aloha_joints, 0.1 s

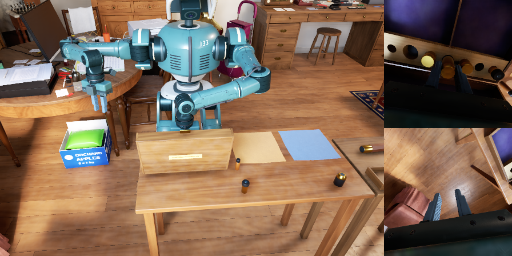R joints 90 95 -78 133 -86 96 -118, 304 -380 951, 8 -4 -100, 42 91 0, 30. L joints 88 7 -98 84 -91 82 -101, 444 -37 838, 0 0 -100, -3 100 0, 28. Torso joints 331. Base. Camera 1253 -58 1529, -81 5 -59, 6 100 0
[1.533, 0.122, -1.715, 1.467, -1.593, 1.423, -1.768, 0.26, 1.564, 1.660, -1.359, 2.313, -1.507, 1.682, -2.056, 0.27, 0.331, 0.000, 0.000, 0.000]

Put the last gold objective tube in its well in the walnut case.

[1.525, 0.121, -1.720, 1.465, -1.601, 1.414, -1.768, 0.18, 1.564, 1.660, -1.359, 2.313, -1.507, 1.682, -2.056, 0.27, 0.331, 0.000, 0.000, 0.000]
